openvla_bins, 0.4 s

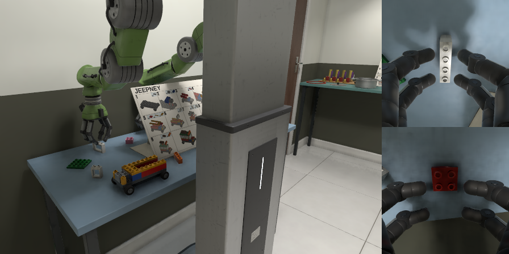R -209 9 1249, 0 95 31, -81 18 -56, 39, tips 18 -27 130, 18 28 130, -18 27 131, -18 -28 130. L -382 51 1002, 0 95 31, 56 -25 79, 26, tips 18 22 146, 18 -21 146, -18 -20 146, -18 20 146. Base. Camera 413, 0 -95 -31

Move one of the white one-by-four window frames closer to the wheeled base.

128 138 132 128 128 128 79 128 128 128 128 128 128 128 128 128 128 129 128 128 135 130 128 128 128 53 128 131 129 128 122 130 128 122 130 128 134 130 128 128 128
